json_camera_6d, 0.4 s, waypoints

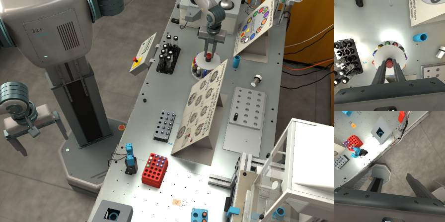R -408 109 1071, 0 55 83, -90 37 -25, 128. L 221 -296 1677, -1 55 84, 96 23 -14, 24. Base. Camera 2254, 0 -56 -83
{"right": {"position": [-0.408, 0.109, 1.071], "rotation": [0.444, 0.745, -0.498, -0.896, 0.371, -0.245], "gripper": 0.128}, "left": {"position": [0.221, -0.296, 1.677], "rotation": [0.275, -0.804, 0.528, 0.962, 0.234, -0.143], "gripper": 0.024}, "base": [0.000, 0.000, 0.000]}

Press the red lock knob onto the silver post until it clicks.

{"right": {"position": [-0.409, 0.109, 1.071], "rotation": [0.444, 0.745, -0.498, -0.896, 0.371, -0.244], "gripper": 0.128}, "left": {"position": [0.219, -0.288, 1.690], "rotation": [0.275, -0.802, 0.531, 0.961, 0.230, -0.151], "gripper": 0.000}, "base": [0.000, 0.000, -0.001]}
